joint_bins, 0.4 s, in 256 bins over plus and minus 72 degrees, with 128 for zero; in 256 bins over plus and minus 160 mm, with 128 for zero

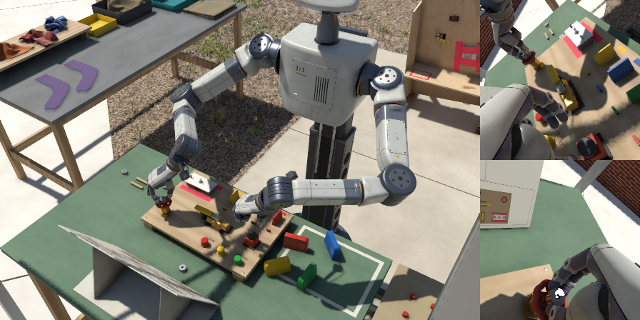R joints 49 41 -56 96 24 -96 86, 605 -292 956, 0 0 -100, 69 -72 0, 13, tips 14 33 124, 24 60 126, 6 61 125, -11 43 56, -22 42 51. L joints 65 29 -69 85 92 -67 -43, 551 30 991, 0 -1 -100, 0 100 -1, 41, tips 15 -19 124, 24 -75 126, 7 -74 125, -10 -40 66, -22 -39 60. Torso joints 788. Base. Camera 1294 532 2013, -61 -44 -65, -57 82 -3

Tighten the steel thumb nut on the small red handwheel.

128 128 128 128 127 127 128 30 126 116 132 130 136 130 128 134 131 128 128 128 128 128 128 128 128 128 128 128 128 128 108 128 128 128 128 128 128 128 128 128 128 128 128 128 128 128 128 128 128 128
